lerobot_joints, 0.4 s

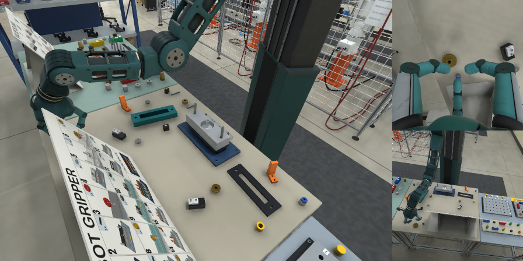R joints -19 32 67 -20 -64 -149, 594 143 72, -2 0 -100, -99 16 1, 31, tips 0 -24 137, 21 12 136, -21 12 136. Torso joints 737. Base. Camera 297 659 551, -13 -72 -68, -99 14 4
{"j1.pos": -19.1, "j2.pos": 31.7, "j3.pos": 66.8, "j4.pos": -19.6, "j5.pos": -64.3, "j6.pos": -148.8, "grip.pos": 21, "thumb_x.pos": 0.0, "thumb_y.pos": -24.4, "thumb_z.pos": 136.5, "index_x.pos": 20.5, "index_y.pos": 11.8, "index_z.pos": 136.1, "middle_x.pos": -20.6, "middle_y.pos": 11.9, "middle_z.pos": 136.3, "t1.pos": 737.5, "forward.pos": 0.0, "left.pos": 0.0, "turn_left.pos": 0.0}

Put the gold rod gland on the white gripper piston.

{"j1.pos": -20.1, "j2.pos": 37.5, "j3.pos": 47.8, "j4.pos": -20.9, "j5.pos": -50.2, "j6.pos": -146.4, "grip.pos": 21, "thumb_x.pos": 0.0, "thumb_y.pos": -24.3, "thumb_z.pos": 136.5, "index_x.pos": 20.7, "index_y.pos": 11.7, "index_z.pos": 136.0, "middle_x.pos": -20.1, "middle_y.pos": 11.4, "middle_z.pos": 136.2, "t1.pos": 737.5, "forward.pos": 0.1, "left.pos": 0.0, "turn_left.pos": 0.0}
